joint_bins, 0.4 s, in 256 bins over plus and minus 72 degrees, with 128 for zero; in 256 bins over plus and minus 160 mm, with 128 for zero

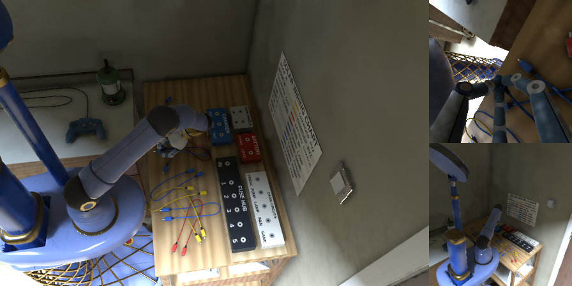R joints -21 54 17 93 14 70 31, 301 292 842, -70 5 -71, 71 -4 -70, 6, tips 0 -7 143, 12 4 146, -12 4 146. Torso joints 531. Base. Camera 350 -536 2098, 12 55 -83, 99 -15 4

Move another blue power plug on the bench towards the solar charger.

128 126 128 128 128 130 128 0 128 128 129 128 129 128 128 129 129 128 128 128 128
